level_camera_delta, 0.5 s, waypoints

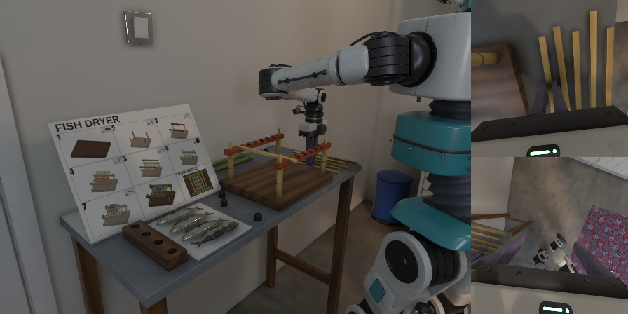R 733 149 1107, 0 100 0, 82 0 -57, 128. L 292 397 1142, 0 100 0, 68 0 73, 14. Base. Camera 412, 0 31 95, 100 0 0

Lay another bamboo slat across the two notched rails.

R500500500 L465359463504500495486 B500500500
